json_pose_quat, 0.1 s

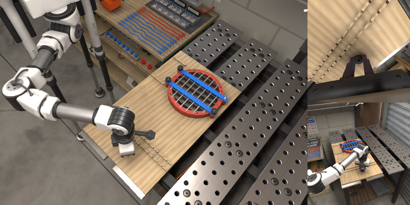R 783 -64 32, 0 -1 -100, 90 -43 0, 23. Base. Camera 1078 -176 859, -41 32 -85, 60 80 1
{"arm": {"position": [0.783, -0.064, 0.032], "rotation": [0.003, 0.845, 0.534, -0.002], "gripper": 0.023}, "base": [0.000, 0.000, 0.000]}

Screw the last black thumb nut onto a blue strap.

{"arm": {"position": [0.784, -0.054, 0.068], "rotation": [0.003, 0.838, 0.545, -0.002], "gripper": 0.000}}
